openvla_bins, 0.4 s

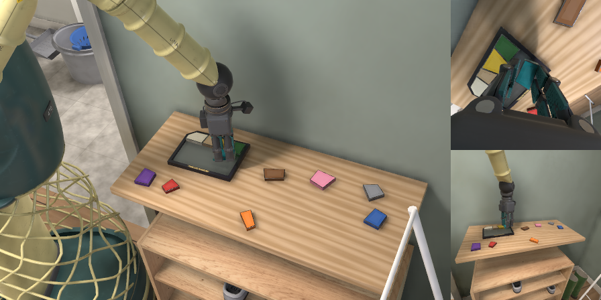R -3 -1 1435, 10 70 71, -3 71 -70, 34. Base. Camera 1076, -10 -70 -71

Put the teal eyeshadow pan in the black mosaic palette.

131 124 142 133 162 163 69 128 128 128
